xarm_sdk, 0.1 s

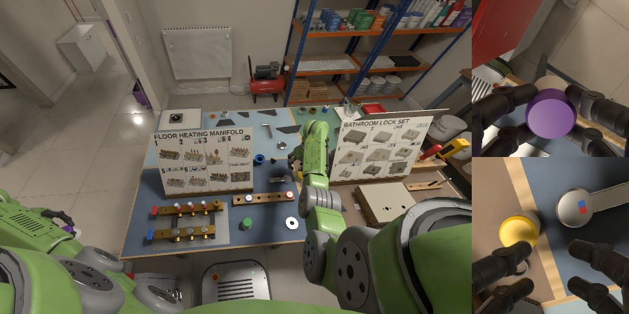R 552 -364 95, 0 1 -100, 29 96 0, 30, tips 19 -23 147, 18 23 146, -18 23 146, -18 -23 146. L 300 557 208, 0 0 -100, 86 51 0, 21, tips 18 19 145, 18 -18 145, -18 -17 145, -18 18 145. Base. Head -6 54. Camera 106 -6 844, 58 -6 -81, -10 -100 0
right.set_servo_cartesian([551.8, -363.6, 95.0, 179.7, -0.3, 163.4])
right.set_gripper_position(204)
right.move_thumb(18.6, -23.2, 146.7)
right.move_index(18.4, 23.1, 146.1)
right.move_middle(-18.4, 23.1, 146.4)
right.move_ring(-18.4, -23.3, 146.3)
left.set_servo_cartesian([300.2, 557.1, 208.4, -179.8, 0.0, 120.9])
left.set_gripper_position(145)
left.move_thumb(18.2, 19.2, 145.4)
left.move_index(18.4, -18.3, 145.1)
left.move_middle(-18.4, -17.1, 145.0)
left.move_ring(-18.4, 17.9, 145.2)
base.move(0.0, 0.0, 0.0)
head.move(-5.7, 54.4)

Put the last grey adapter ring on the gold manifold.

right.set_servo_cartesian([572.8, -407.7, 86.2, 180.1, 0.3, 154.4])
right.move_thumb(18.1, -23.5, 146.6)
right.move_middle(-18.4, 23.0, 146.4)
right.move_ring(-18.4, -23.2, 146.4)
left.set_servo_cartesian([300.2, 557.1, 208.6, -179.9, 0.0, 120.9])
left.set_gripper_position(45)
left.move_thumb(16.3, 1.2, 137.5)
left.move_index(27.4, 6.7, 133.1)
left.move_middle(-9.4, 5.9, 134.0)
left.move_ring(-9.4, -6.1, 134.2)
base.move(0.0, -0.1, 0.0)
